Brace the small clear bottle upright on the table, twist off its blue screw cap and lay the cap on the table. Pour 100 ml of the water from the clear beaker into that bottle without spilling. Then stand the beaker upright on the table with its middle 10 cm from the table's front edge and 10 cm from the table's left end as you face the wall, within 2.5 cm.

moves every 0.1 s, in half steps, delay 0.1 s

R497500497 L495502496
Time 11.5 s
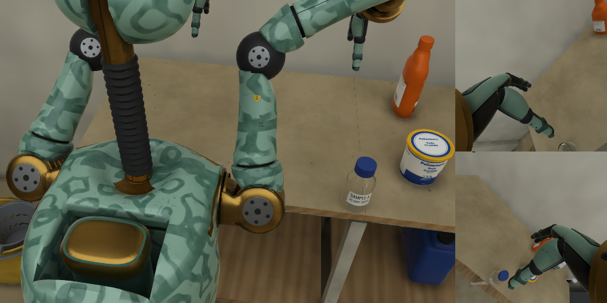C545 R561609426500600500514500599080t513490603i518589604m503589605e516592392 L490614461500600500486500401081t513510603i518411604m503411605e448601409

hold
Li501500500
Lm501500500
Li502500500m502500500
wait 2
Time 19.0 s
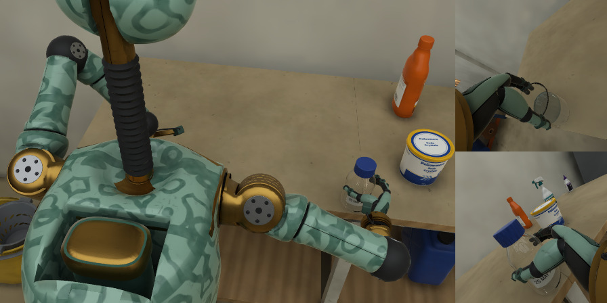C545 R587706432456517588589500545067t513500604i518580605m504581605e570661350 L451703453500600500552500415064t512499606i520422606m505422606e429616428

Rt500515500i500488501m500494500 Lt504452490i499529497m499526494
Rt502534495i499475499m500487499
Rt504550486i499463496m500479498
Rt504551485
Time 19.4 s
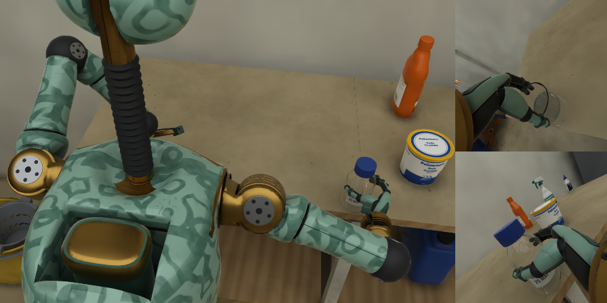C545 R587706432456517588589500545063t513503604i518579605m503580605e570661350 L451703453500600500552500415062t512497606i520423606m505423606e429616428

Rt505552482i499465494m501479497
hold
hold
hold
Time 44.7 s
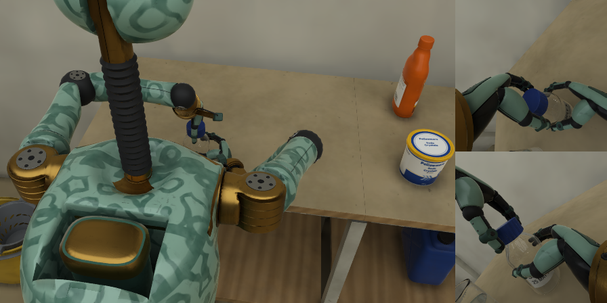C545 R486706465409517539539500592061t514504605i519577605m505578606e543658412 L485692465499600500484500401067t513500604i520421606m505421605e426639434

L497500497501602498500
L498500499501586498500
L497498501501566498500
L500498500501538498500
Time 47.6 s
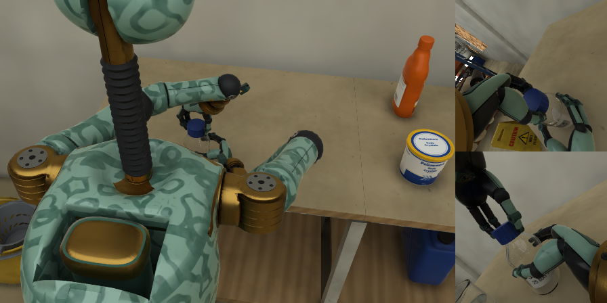C545 R486706465409517539539500592061t514504605i518577605m504578606e543658412 L486691465499600500586501449040t513488605i520435605m505435605e458643424

Lt503479495i499511498m500511497
Lt501493500i499504500m500504500
Lt500501500i500499500m501499500
L497500497499502497500t500503500i500497500m500498500
L497502497499506497500t501503500i500496500m500496500
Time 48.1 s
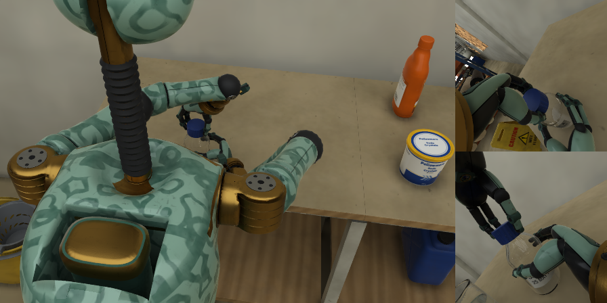C545 R486706465409517539539500592061t514504605i518577605m504578606e543658412 L485691465499600501586501449041t512488605i520434605m505434606e458643424

L497502497498526499500t501504500i500496500m500496500
L497500497500552500500t501511500i500489500m500488500
L494500498500574500500t500510500i500491500m500488499
L494500498498590499500m500492500e417492532
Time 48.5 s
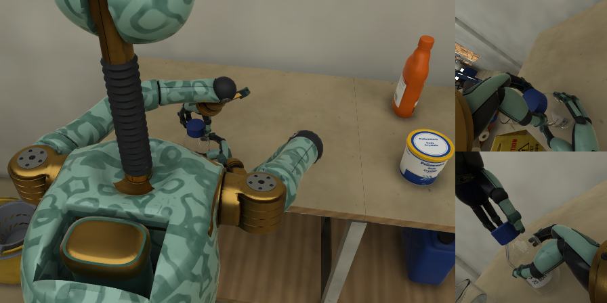C545 R486706465409517539539500592061t514504605i518577605m504578606e543658412 L486692465500600501573501432052t513493605i520428606m505428606e451642428

L495500496498596499500m500498500
L498500495498596499500t500501500
L498500495497596501500
L499500497500598500500
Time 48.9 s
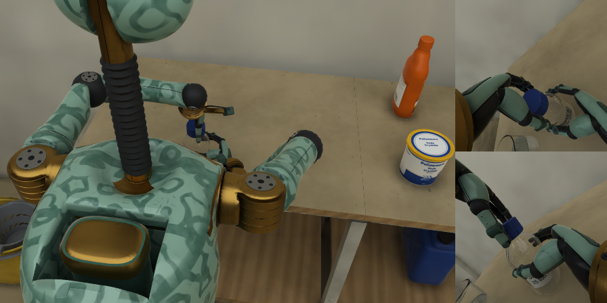C545 R486706465409517539539500592061t514504605i518577605m504578606e543658412 L485692465500600500511500401066t512500605i520422605m505421605e432639434

L499500497500598500500e430510499
L497500497498594499500
L496500499498580499500
L497500501501560498500
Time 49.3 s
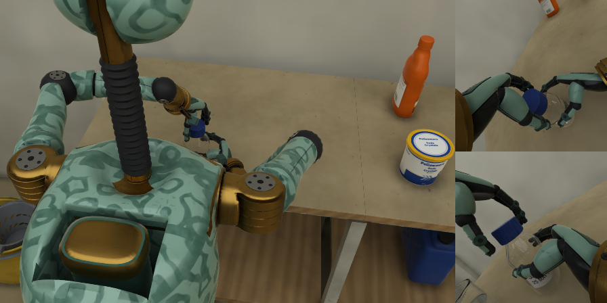C545 R486706465409517539539500592061t514504605i518577605m504578606e544658412 L485692465499600500441499419066t513500605i520422605m505421606e417639434

L500500500501534498500
hold
hold
Rt501552482m500480497
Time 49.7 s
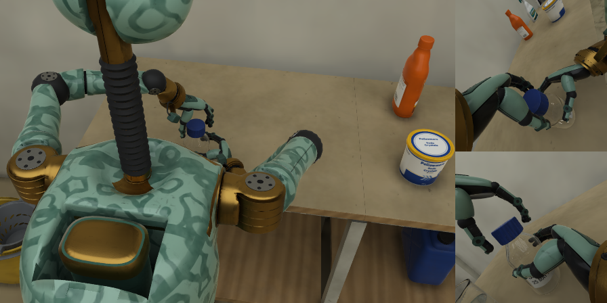C545 R486706465409517539539500592061t514504605i518577605m504578606e544658412 L485692465500600500420500439066t513500605i520422605m505421606e415640433

Lt500496500i500504500m500504500
Lt500489500i500512500m500512500
Lt500489500
Lt500489500i500511500m500511500
L497500497500498500500t500497500i500505500m500505500
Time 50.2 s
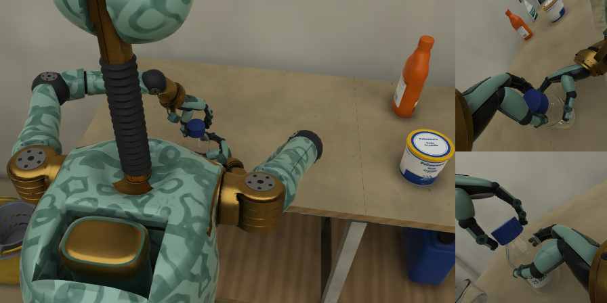C545 R486706465409517539539500592061t513504605i518577605m504578606e544658412 L485692465500600500421500439047t513491605i520432605m505431606e415640433

L497500497500496500500t500502500i500503500m500504500
L499500497500492500500t501483497i499508498m500508497
L499500497500472500500t503465490i498518496m500517494
L497500497500450500500t505453479i498525492m499523490
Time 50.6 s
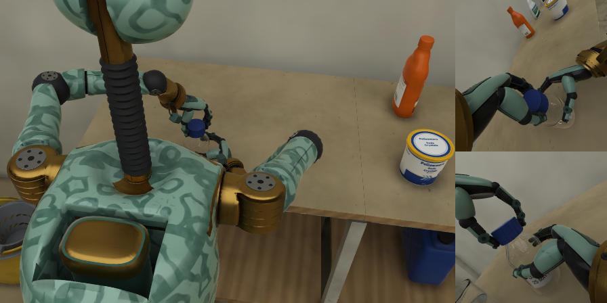C545 R486706465409517539539500592061t513504605i519577605m504578606e544658412 L485692465500600500425500434040t512488604i520436605m505435605e415640433

L497500497500428500500t505458483i498522494m499521492e537496504
L497500497500410500500t504462485
L498500499500404500500t503469490i497518496m500518495e569502503
L498500499500402500500t502476494i498514497m501514496
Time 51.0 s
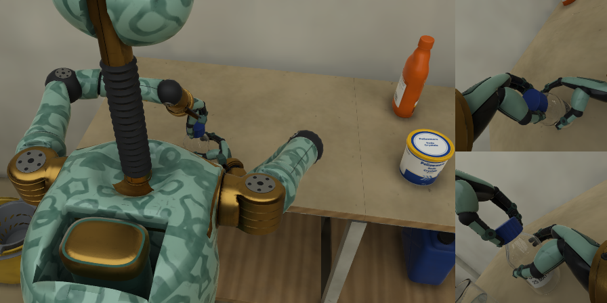C545 R486706464409517539539500592061t513504605i519577605m504578606e544658412 L485692465500600500473500404038t513486604i521436605m504435605e422638434

L497500497502402501500t502484497i498510499m501510498
L497500497502404501500t501488498i499507499m500507498e588518486
L499500497500404500500t501491499i499506499m500506499
L497500497500406500500t501493499i499505499m500505499
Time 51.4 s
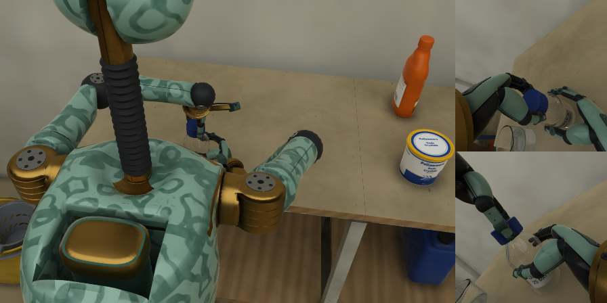C545 R486706464409517539539500592061t513504605i519577605m504578606e544658412 L485691465500600500545500411039t512488604i520436605m505435605e439640432

L498500495500420500500t502494500i499504500m500504500
L498500495500438500500t502490499i499506499m500506499
L497500497501466498500t502484498i499509499m500510498
L497500497501490498500t503478495i498513497m499513496
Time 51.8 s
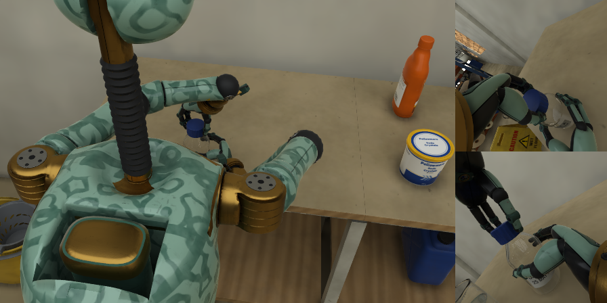C545 R486706464409517539539500592061t513504605i519577605m504578606e544658412 L485691465499600500585501448040t513488604i520436605m506435606e456643425

hold
Lt502481496i498511498m499512497
Lt501486498i499508499m500508498
Lt500495500i500503500m500503500
Lt500501500i500499500m500499500
L497500497500502500500t500502500i500498500m500498500
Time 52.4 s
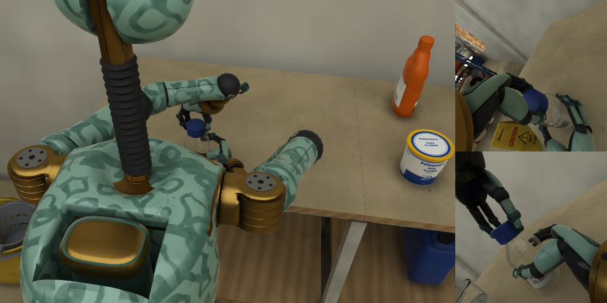C545 R486706464409517539539500592061t513504605i519577605m504578606e544658412 L485691465499600500586501449040t513488604i520436606m505435606e458643424

L497502497500508500500t500503500i500497500m500497500
L497502497498526499500t500504500i500496500m500496500
L495500496498550499500t500511500i500487500m501488500
L494500498501572498500i500489500m501489499
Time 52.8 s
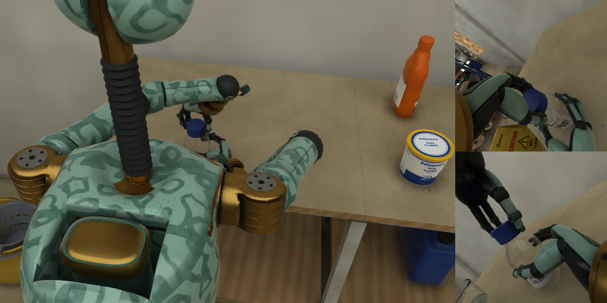C545 R486706464409517539539500592061t513504605i519577605m504578606e543658412 L486691465499600500581500441046t513491605i520432606m505431606e455642426

L494500498501588498500
L497500497498596499500m500498500e417490524
L497500497497596501500t500501500
L497500497500596500500m500501500
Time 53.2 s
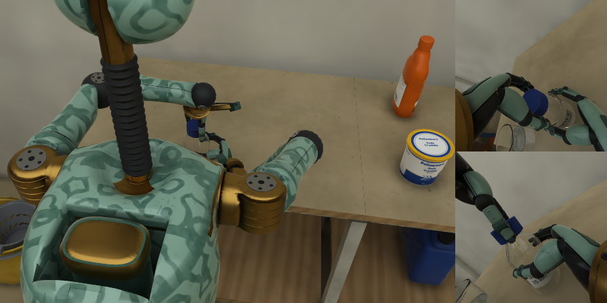C545 R486706464409517539539500592061t513504605i519577605m504578606e543658412 L485691465500600500530500405066t513500605i520421606m506421605e437639433

L499500497498596499500
L498500499498596499500e430508499
L498500499500592500500
L496500499500578500500
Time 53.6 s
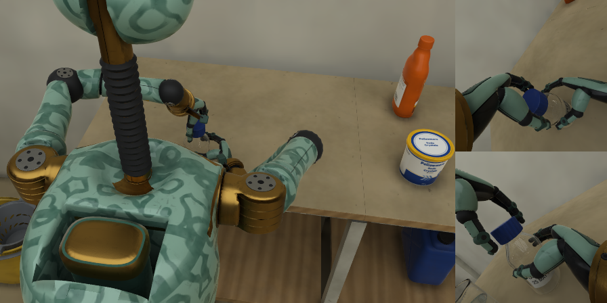C545 R486706464409517539539500592061t513504605i519577605m504578606e544658412 L485691465499600500458499409066t513500605i520421606m506422605e421638434

L498498499501562498500
L498500499501534498500
hold
L499500497500502500500
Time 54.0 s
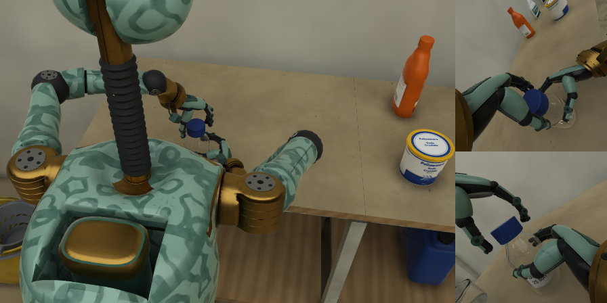C545 R486706464409517539539500592061t513504605i519577605m504578606e544658412 L485691465500600500422500437066t513500605i520421606m506422605e415639433

L499500497
hold
Lt500496500i500503500m500504500
Lt500488500i500511500m500512500
L497500497500498500500m500512500
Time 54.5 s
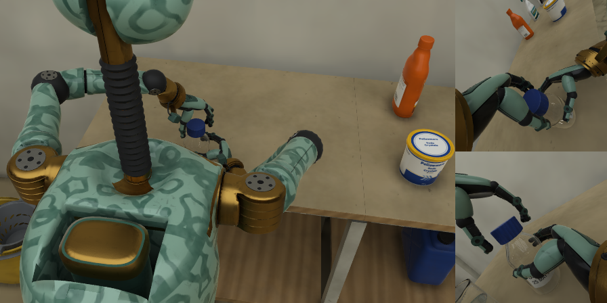C545 R486706464409517539539500592061t513504605i519577605m504578606e544658412 L485691465500600500421500438065t513500605i520422606m506422605e415639433

Lt500489500i500510500m500511500
L498500499500498500500t500497500i500504500m500505500
L498502499500496500500t500497500i500505500m500499500
L497500497500492500500t500492499i499504499m500504499
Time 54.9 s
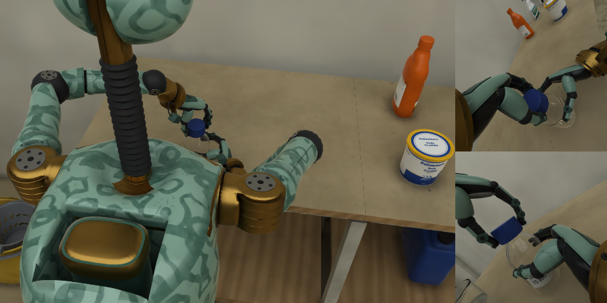C545 R486706464409517539539500592061t513504605i519577605m504578606e544658412 L485691465500600500422500437043t513489605i520433606m506433606e415639433

L497500497500474500500t502472493i498514497m499514496
L499500497500450500500t505457483i497522494m499523492e522498504
Rt503552482 L499500497500428500500t506456481i498524494m499523491
L499500497500412500500t505458483m499523492
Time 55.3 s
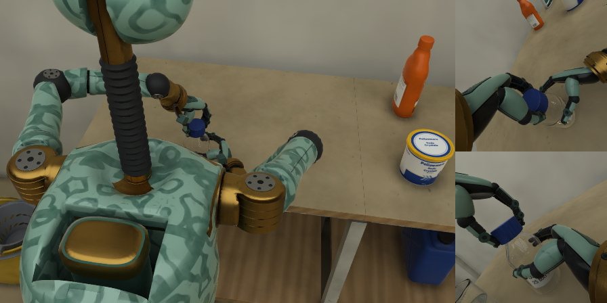C545 R486706464409517539539500592061t513504605i519577605m504578606e544658412 L485691465500600500437500422039t512486604i520435605m505435605e417638434

L498500499500404500500t504464487i498520495m500520493e567504502
L498500499500404500500t504472492i497516497m500516496
L499500497500404500500t504479495i498512498m500512497
L499500497502404501500t503485497i498508499m500509498
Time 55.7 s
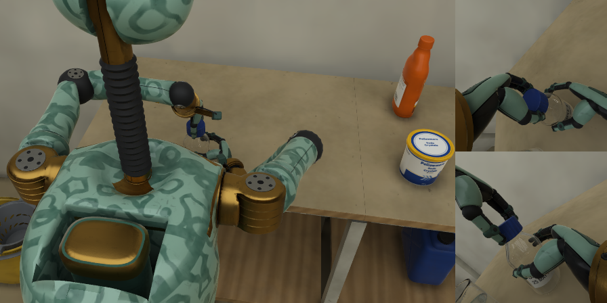C545 R486706464409517539539500592061t513504605i519577605m504578606e544658412 L485691465500600499502499400038t511486605i521435605m505435605e430638434

L499500497502404501500t502489498i499507499m500507498
L499500497500408500500t501492499i499505499m500505499
L499500497500422500500t501493499m500504499
L499500497501440498500t501491499m500505499
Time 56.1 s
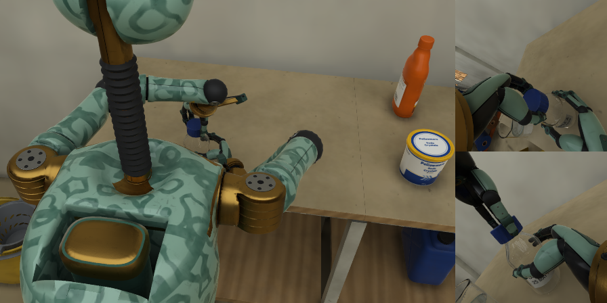C545 R486706465409517539539500592061t513504605i519577605m504578606e544658412 L485691465499600500568500426040t513488604i520435605m505435605e449640429

L497496497501466498500t502485498i499508499m500508498
L497490497t502476495i499513498m500512497
L497486497t503469491i498517497m500516495
L497486497t503470492
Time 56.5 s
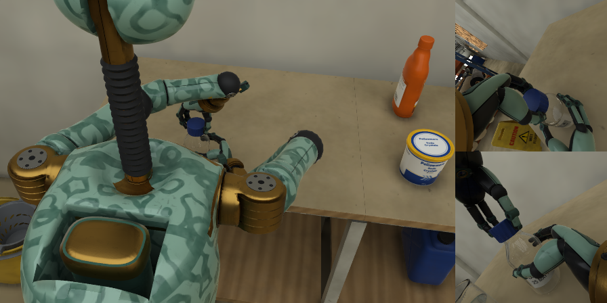C545 R486706465409517539540500592061t513504605i519577605m504578606e544658412 L485690465500600500586500449040t513487604i520435605m505435605e458642424

L497492497500500500500t503472493i498515497m500515496
Lt502476494i499514497m500513496
Lt502480496i499511498m500511497
Lt501486498i499508499m500508498
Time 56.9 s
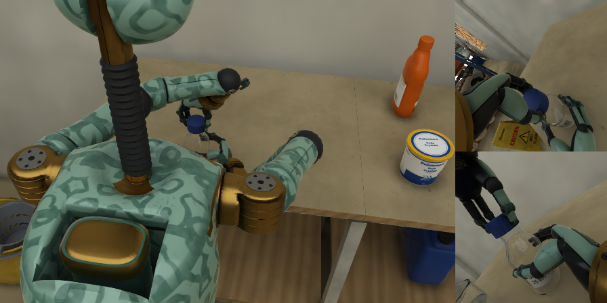C545 R486706465409517539540500592061t513504605i519577605m504578606e544658412 L486688465500600500586500449039t513487605i520435605m505435605e458641424

L494498498t502485498i499509499
L495494496t503475493i498514497m500513496
L495490496t504464488i498519496m500518494
L497486497t504461486i498521495m500520493
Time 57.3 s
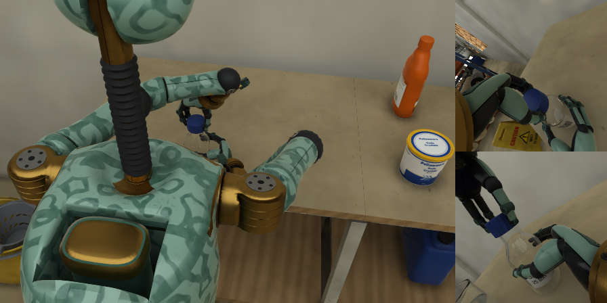C545 R486706465409517539540500592061t513504605i519577605m504578606e544658412 L486688465500600500586500449039t513487605i520435605m505435605e458640424

L494482500500502500500t504460484i498522494m499521492
L476482513499508496500t504461485m499520493
L455484531496516492500t504466488i497519495m499518494
L437504546495524490500t503472492i497516497m500515496
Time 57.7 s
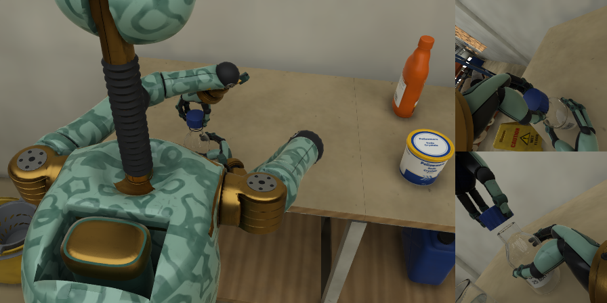C545 R486706464409517539539500592061t513504605i519577605m504578606e543658412 L484684467501600500585499447038t513486604i521435605m505436605e455638426

L428530555494528487500t502478495i498512498m500512497e414516533
L423542558494530487500t502482497i499510499m500509498e415524525
L424546554497532490500t501486498i499508499m501508498e424528518
L425552546501532496500t501487498m501507498
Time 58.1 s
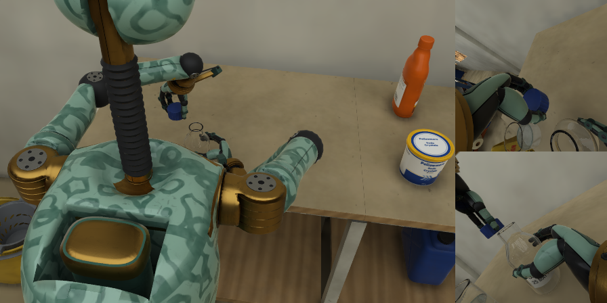C545 R486706465410517539540500592061t513504605i519577605m504578606e544658412 L470689479509599494571489431039t513487605i520435606m505436605e435639433

L426558535504532501500t501484497
L430562524508532507500t502476495i498512498m500511497
L433564517511530510500t503464488i498518495m499517494
L443566512509526510500t504458484i498522494m499521493
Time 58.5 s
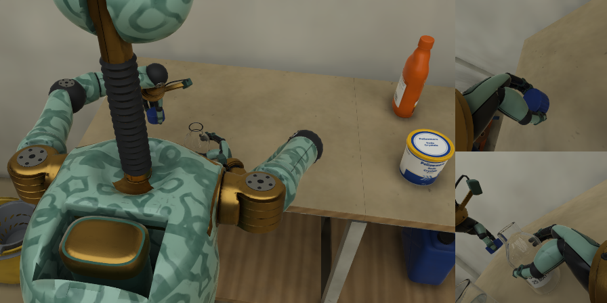C545 R486706465409517539539500592061t513504605i519577605m504578606e544658412 L454701487507600494552492415039t513488605i520435606m506436605e420645434

L455566507508520507500t504458483m499520492
L471560505505514504500t504460484m500519493
L485550501503506503500t504464487i497519495m500517494
L494536498t503471492i497515497m500514496
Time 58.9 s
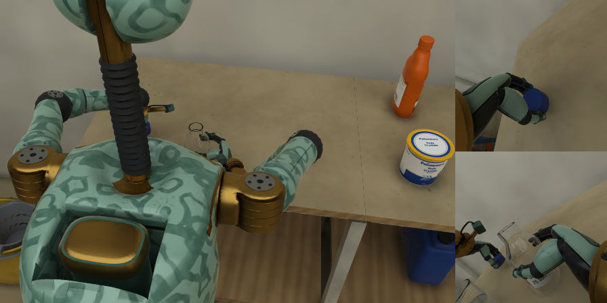C545 R486706465410517539540500592061t513504605i519577605m504578606e544658412 L444716490501600499538499407038t512486605i521436605m505437605e414652432

L497522497t502478495i498511498m500510497
L499510497t502484497i499509499m500507498
Lt501488498i499507499m500506499
Lt501490499i499505499m500505499
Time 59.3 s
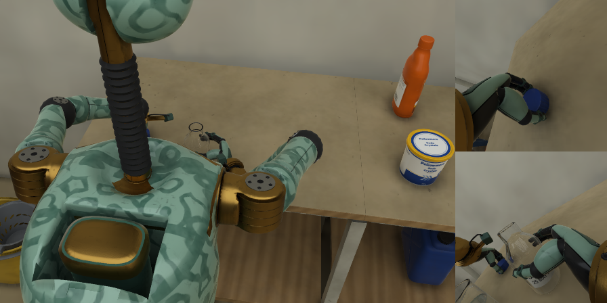C545 R486706465409517539540500592061t513504605i519577605m504578606e544658412 L443721490500600500538500407039t513487605i520435605m505436605e415655432

Lt502485498i498508499m500507499
Lt501485498i499507499
Lt500495500i500502500m500502500
Lt500501500i500499500m500499500
Lt500502500i500498500m500498500
Lt500503500i500496500m500496500
Lt500504500i500496500m500495500
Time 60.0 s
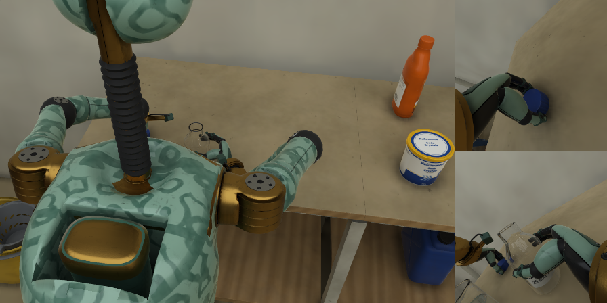C545 R486706465409517539540500592061t513504605i519577605m504578606e544658412 L443721490500600500538500407044t513490605i520434606m505434606e415655432

Lt500510500i500489500m500488500
Lt500516500i500482500m500482500
Lt500517498i500482498m500481499
hold
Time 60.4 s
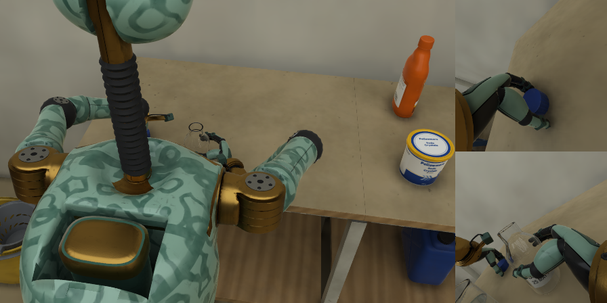C545 R486706465409517539539500592061t513504605i519577605m504578606e544658412 L443721490500600500538500407071t513502605i521418606m505420606e415655432

hold
Lm500498500
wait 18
Li500497499
hold
hold
hold
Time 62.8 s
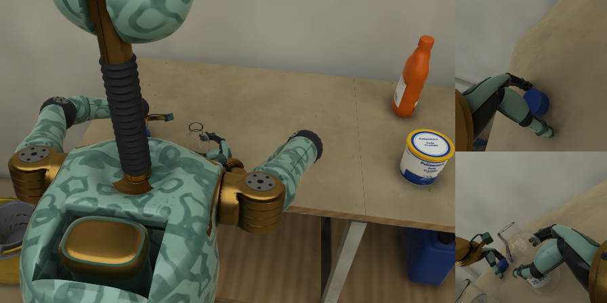C545 R486706465409517539539500592061t513504605i519577605m504578606e544658412 L443721490500600500538500407081t513511603i520413605m505410605e415655432

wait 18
L499498497
L499488497
L497478497
L497470497
L496464494501500498500
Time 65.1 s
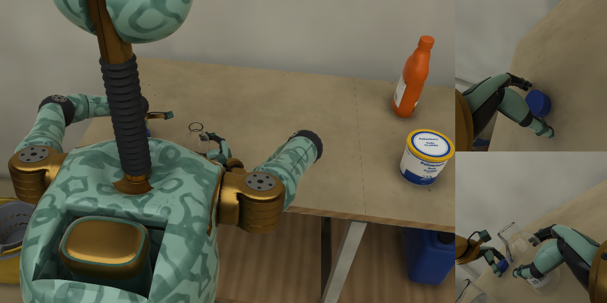C545 R486706465409517539539500592061t513504605i519577605m504578606e544658412 L443719490500600500538500407081t513511603i520412605m505410605e414653432

L482458479507500487500e445484487
L463458461512500479500
L450470450516498472500
L449486446518498468500
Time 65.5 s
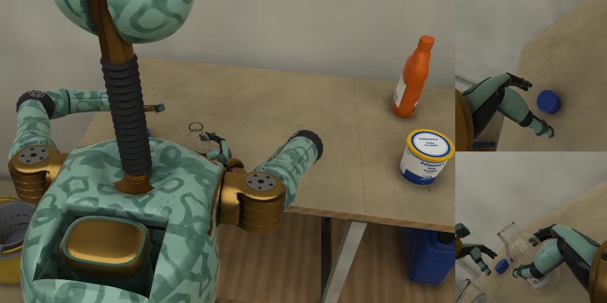C545 R486706465409517539539500592061t513504605i519577605m504578606e544658412 L440710486508600505538502407081t513511603i520412605m505410605e402649429

L450496444516498467500
L452498445515498469500
L459498447515498469500
L467500450516498467500
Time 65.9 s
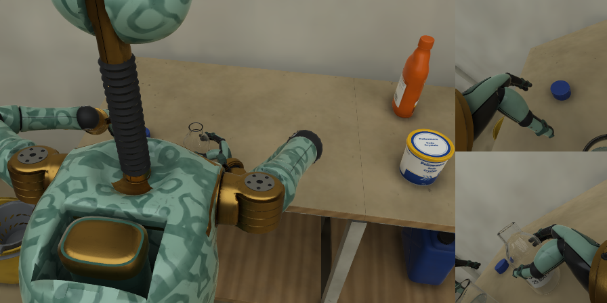C545 R486706465409517539539500592061t513504605i519577605m504578606e544658412 L429707475531593518540505408081t513511603i520412605m505410605e382649414

L476502453514500467500
L486502455514502467500
L498504459514502467500
L505504461512502466500
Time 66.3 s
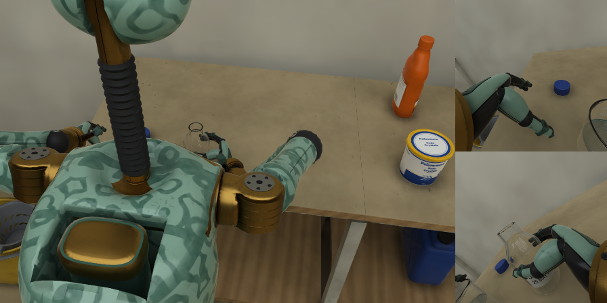C545 R486706465410517539540500592061t513504605i519577605m504578606e544658412 L425707466553580529541506409081t513511603i520412605m505410605e373649400

L510506465510502465500
L512506466510504465500
L513506464512504466500
L513506464512504466500
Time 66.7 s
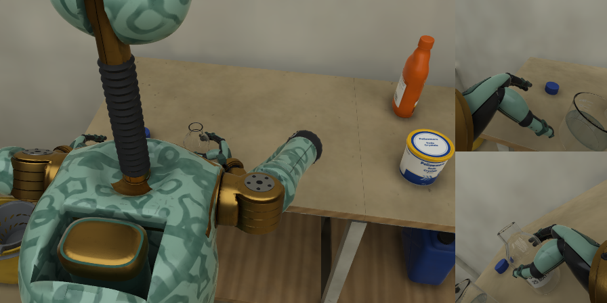C545 R486706465410517539540500592061t513504605i519577605m504578606e544658412 L427707458572561534541503409081t513511603i520412605m505410605e371650394

L514506465512504466500
L516506467512504466500
L515506469511504468500
L512504472507502473500
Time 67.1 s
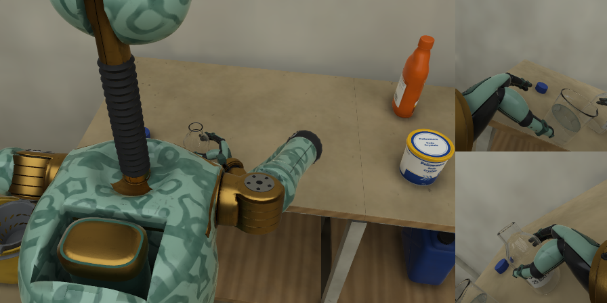C545 R486706464410517539540500592061t513504605i519577605m504578606e544658412 L430708450585537536539501408081t513511603i520412605m505410605e372654394

L509502480505502480500
L507502487504502489500
L502500494
L501500496501500498500
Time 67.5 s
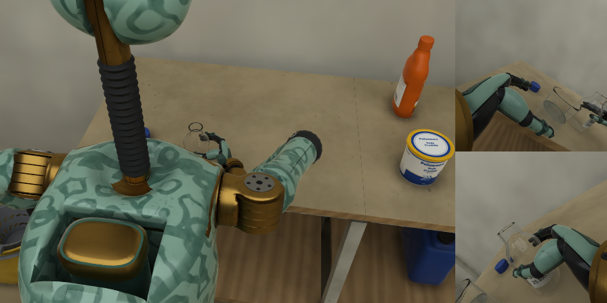C545 R486706465410517539540500592061t513504605i519577605m504578606e544658412 L432708446591522536537500407081t513511603i520412605m505410605e373658395

L501500498
hold
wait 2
L502500501
hold
